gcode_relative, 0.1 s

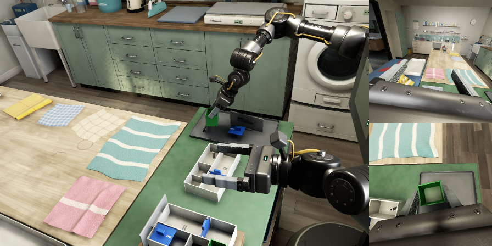R 664 -197 988, 57 3 -82, 6 -100 1, 58. L 516 413 1300, 100 -6 -7, -7 -98 -18, 110. Base. Camera 407 858 1769, 28 -74 -61, -96 -27 -11

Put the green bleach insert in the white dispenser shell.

T1 G91 G1 X0.5 Y19.7 Z1.0 A0.1 B0.2 C4.0 S48.6
